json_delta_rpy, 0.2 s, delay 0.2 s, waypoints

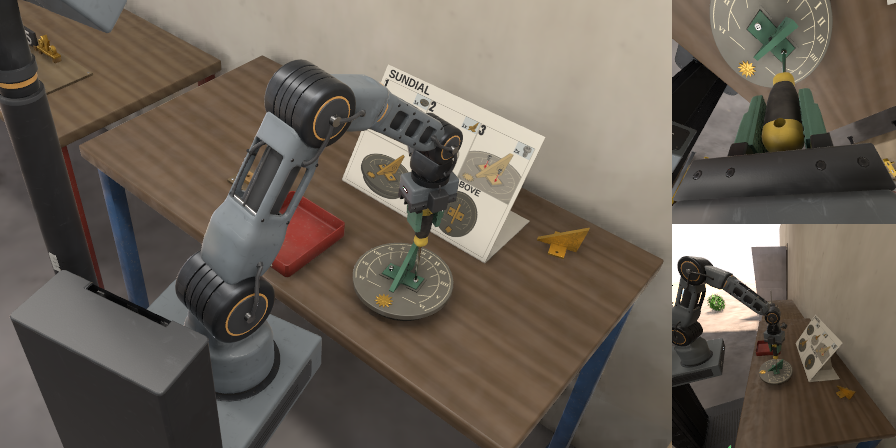R 479 -159 1056, 1 0 -100, 77 -64 1, 31. Base. Camera -531 -476 1982, 66 33 -67, 47 -88 3

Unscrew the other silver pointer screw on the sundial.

{"arm": {"position": {"x": -1.9, "y": 0.2, "z": -2.1}, "rotation": {"roll": 0.0, "pitch": 0.2, "yaw": 56.2}, "grip": 0.01}, "base": {"forward": -0.2, "left": 0.0, "turn_left": 0.0}}
